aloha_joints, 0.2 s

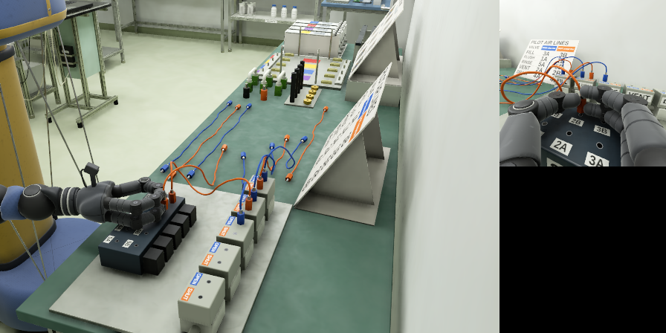R joints 55 67 -115 90 60 -2 164, 806 -510 91, 95 30 2, 30 -95 3, 1, tips 0 -15 160, 15 4 161, -15 12 161. Torso joints 849. Camera 1176 -1232 622, -22 84 -49, 97 26 2
[0.957, 1.164, -2.008, 1.579, 1.043, -0.033, 2.864, 0.00, 0.000, -0.015, 0.160, 0.015, 0.004, 0.161, -0.015, 0.012, 0.161, 0.849]

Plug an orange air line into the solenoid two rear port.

[0.948, 1.157, -2.007, 1.570, 1.049, -0.032, 2.867, 0.00, 0.000, 0.004, 0.147, 0.015, -0.011, 0.151, -0.015, -0.004, 0.152, 0.849]
